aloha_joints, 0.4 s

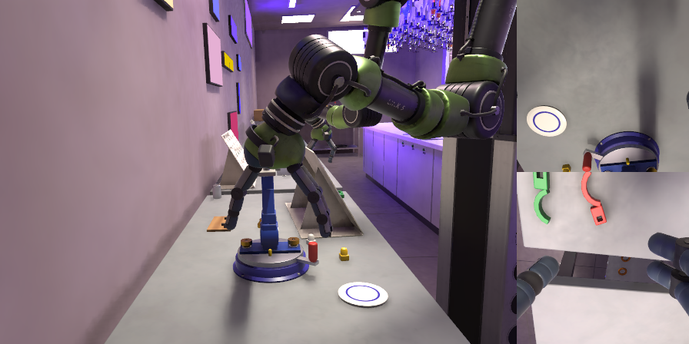R joints 79 9 91 -39 -105 -83, 103 -655 161, 3 -4 -100, 100 -7 3, 67, tips 0 -43 145, 12 42 146, -12 42 147. L joints 16 16 92 28 -80 136, 601 319 233, 0 0 -100, 86 -50 0, 126, tips 0 75 145, 12 -74 147, -12 -74 147. Torso joints 842. Base. Camera 762 854 415, -24 -95 -18, -97 25 -4
[0.285, 0.284, 1.611, 0.494, -1.395, 2.367, 1.00, 0.000, 0.075, 0.145, 0.012, -0.074, 0.147, -0.012, -0.074, 0.147, 1.375, 0.152, 1.583, -0.674, -1.832, -1.440, 0.53, 0.000, -0.043, 0.145, 0.012, 0.042, 0.146, -0.012, 0.042, 0.147, 0.842, 0.000, 0.000, 0.000]

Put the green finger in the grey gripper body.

[0.284, 0.285, 1.610, 0.493, -1.394, 2.367, 1.00, 0.000, 0.075, 0.145, 0.012, -0.074, 0.147, -0.012, -0.074, 0.147, 1.518, 0.071, 1.490, -0.661, -1.778, -1.295, 0.54, 0.000, -0.042, 0.145, 0.012, 0.042, 0.146, -0.012, 0.042, 0.147, 0.842, 0.000, 0.000, 0.000]
